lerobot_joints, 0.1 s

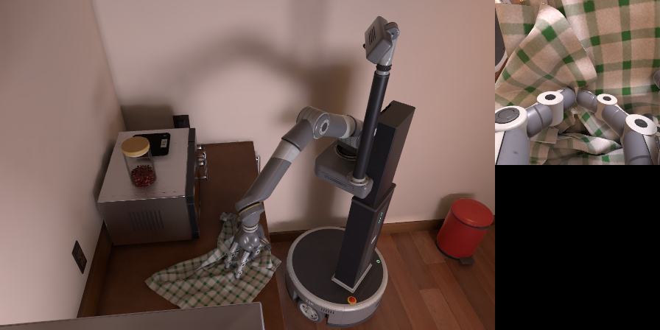R joints -84 52 3 71 -21 67 -13, 110 678 940, 0 0 -100, 14 99 0, 0, tips 0 -15 174, 30 95 176, 0 9 175, -30 95 176. Torso joints 807. Camera -479 1373 2166, 50 -58 -64, -77 -64 -1
{"j1.pos": -83.9, "j2.pos": 52.0, "j3.pos": 3.1, "j4.pos": 71.3, "j5.pos": -21.2, "j6.pos": 66.7, "j7.pos": -12.7, "grip.pos": 0, "thumb_x.pos": 0.0, "thumb_y.pos": -14.6, "thumb_z.pos": 174.0, "index_x.pos": 30.3, "index_y.pos": 94.8, "index_z.pos": 176.2, "middle_x.pos": 0.0, "middle_y.pos": 8.7, "middle_z.pos": 174.5, "ring_x.pos": -30.3, "ring_y.pos": 94.8, "ring_z.pos": 176.4, "t1.pos": 806.7}

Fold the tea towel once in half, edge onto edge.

{"j1.pos": -83.9, "j2.pos": 50.3, "j3.pos": 3.2, "j4.pos": 72.5, "j5.pos": -21.4, "j6.pos": 67.3, "j7.pos": -12.8, "grip.pos": 0, "thumb_x.pos": 0.0, "thumb_y.pos": -7.2, "thumb_z.pos": 171.0, "index_x.pos": 30.3, "index_y.pos": 94.2, "index_z.pos": 175.8, "middle_x.pos": 0.0, "middle_y.pos": -0.2, "middle_z.pos": 171.0, "ring_x.pos": -30.3, "ring_y.pos": 94.7, "ring_z.pos": 176.5, "t1.pos": 806.7}
